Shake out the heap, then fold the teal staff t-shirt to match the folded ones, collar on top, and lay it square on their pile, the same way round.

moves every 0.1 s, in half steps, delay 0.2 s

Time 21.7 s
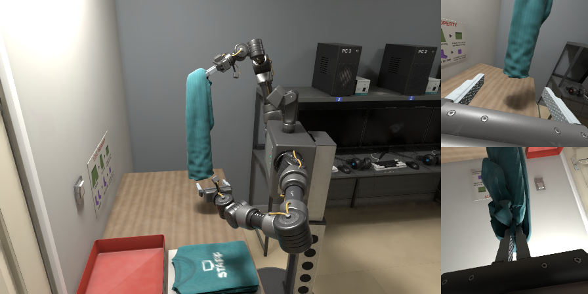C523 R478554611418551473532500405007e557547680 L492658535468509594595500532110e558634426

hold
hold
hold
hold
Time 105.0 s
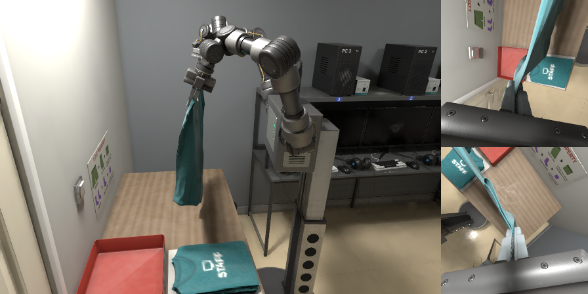C523 R469558643479597487406484531003e544513671 L472567520463593499593537503003e546517484

B500500559
R501500498 B500500564
L503498500 B500500570
B500500574
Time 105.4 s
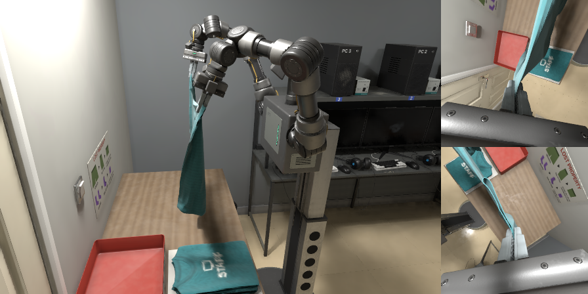C523 R461558620482597484402484515003e531513662 L484568500463593493591537519003e562517477

R501498498 B500500579
B500500581
B500500583
L503500500500498500500 B500500582
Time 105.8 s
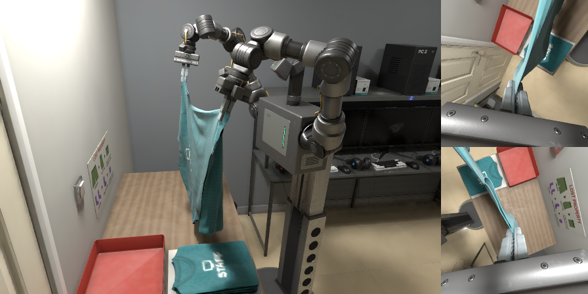C523 R456558589486597480401484493003e515513646 L506567477466593485584537538003e586517472

B500500582
B500500580
B500500576
B500500572
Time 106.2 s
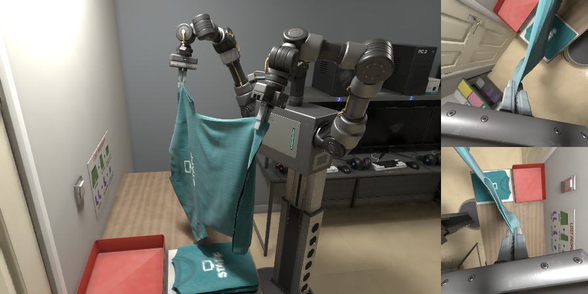C523 R459558554491597477406484469003e503513623 L535568458471593477572537559003e614517474

B500500568
B500500562
R500500503 B500500555
B500500548
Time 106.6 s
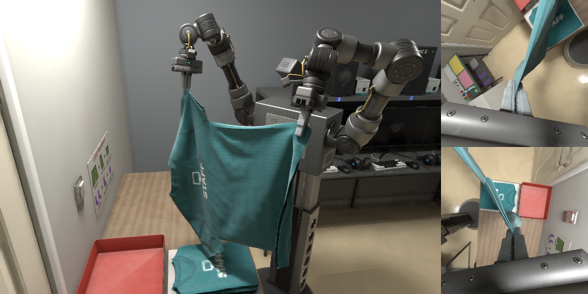C523 R469558526496597476415484450003e496513602 L563568448477593471558537572003e637517480

B500500540
L497498503 B500500531
R497498503 B500500521
L496500502 B500500512
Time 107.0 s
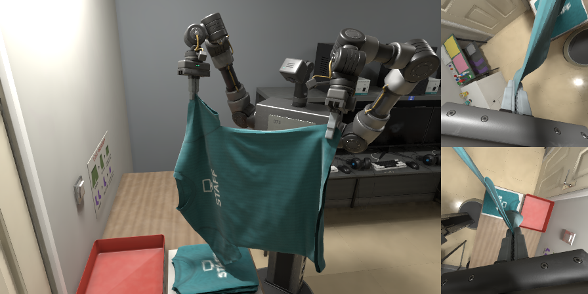C523 R478558509500597476423484439003e494513587 L582568445481593468547537580003e652517487

R496500505 B498500504
B491500500
B480500499
B469500500
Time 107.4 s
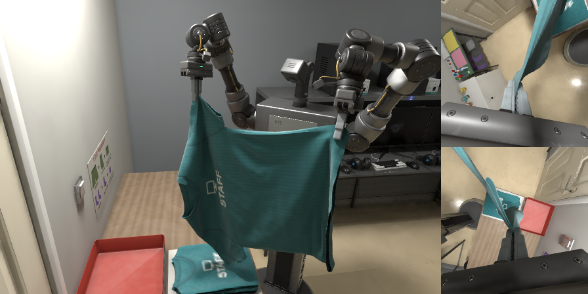C523 R480558506501597476425484436003e494513583 L586568445482593468545537581003e656517490

L510492513499502502500 B458500500
L511492515 B449500500
L508494512499500502500 B442500500
B437500500
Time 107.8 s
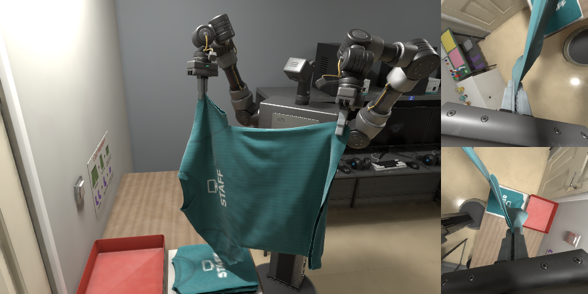C523 R486558519501597476424485436003e500513594 L592568457482593468546537581003e662517501

B435500499
B434500499
B436500500
B440500500
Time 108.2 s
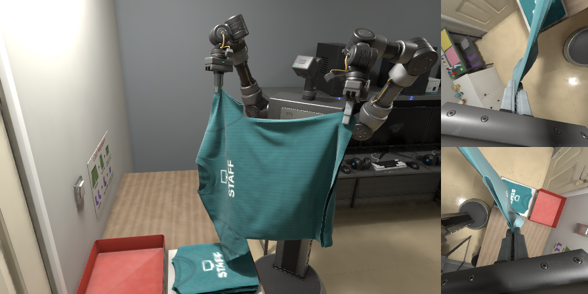C523 R500558543500597476424484436003e513513618 L606567482481593467546538581003e675517524

B445500500
B454500500
B463500500
R494504489501500498500 B475500500
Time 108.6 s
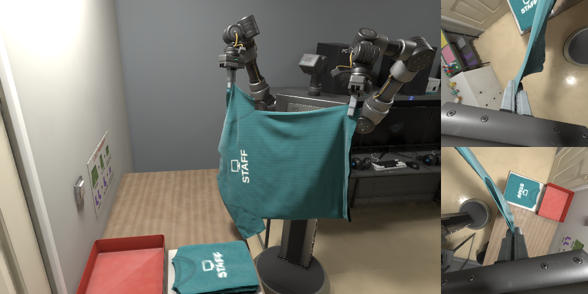C523 R513558566500597475424484436003e526513640 L619567505481593467545538581003e688517546

B487500500
R494504489 B496500498
B500500490
B501500480
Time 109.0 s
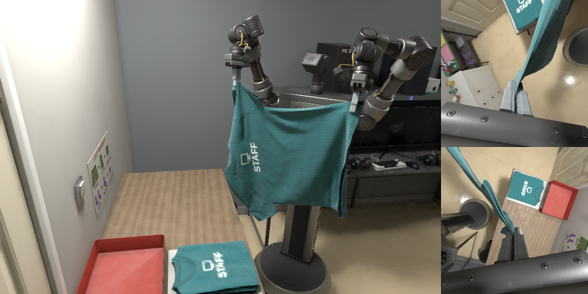C523 R518558574501597475424484437003e532513650 L624567513481593467545538581003e694517557

B500500469
L498496509 B500500459
R498498511 B500500450
R496498507 L496498505 B500500442
